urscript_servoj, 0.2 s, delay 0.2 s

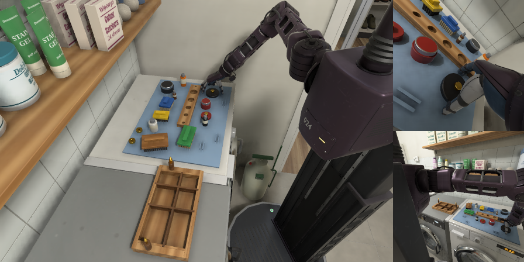R joints 79 110 -136 85 37 6 60, 184 -599 874, 0 0 -100, 90 -43 0, 81, tips 13 -9 104, 20 87 105, 5 87 105, -9 34 55, -18 33 50. Torso joints 757. Base. Camera 520 323 1603, -18 -67 -72, -96 27 -1
servoj([1.3835, 1.9271, -2.3774, 1.4912, 0.6427, 0.0968, 1.0432])
rq_move(0)
set_thumb([0.013, -0.009, 0.104])
set_index([0.020, 0.087, 0.105])
set_middle([0.005, 0.087, 0.105])
set_ring([-0.009, 0.034, 0.055])
set_little([-0.018, 0.033, 0.050])
set_torso([0.757])
set_base([0.000, 0.000, 0.0000])

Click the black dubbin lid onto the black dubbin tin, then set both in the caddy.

servoj([1.3831, 1.9286, -2.3774, 1.4914, 0.6420, 0.0972, 1.0423])
rq_move(48)
set_thumb([0.013, 0.006, 0.105])
set_index([0.020, 0.073, 0.106])
set_middle([0.005, 0.076, 0.105])
set_base([0.000, 0.000, 0.0001])
